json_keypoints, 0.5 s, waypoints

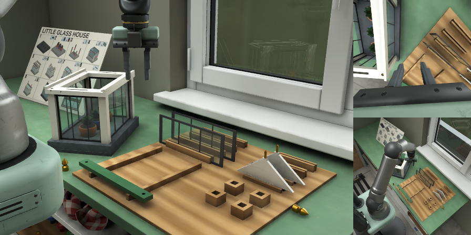R 506 210 987, 0 1 -100, 70 -72 0, 37. Camera -117 -582 1209, 66 68 -32, 72 -69 0
{"arm": {"points": [505.3, 209.3, 1107.1, 485.7, 230.4, 987.1, 525.7, 189.4, 987.0]}}

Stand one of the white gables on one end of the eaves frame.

{"arm": {"points": [551.0, 53.3, 1064.9, 527.2, 64.5, 944.8, 575.2, 41.4, 945.0]}}
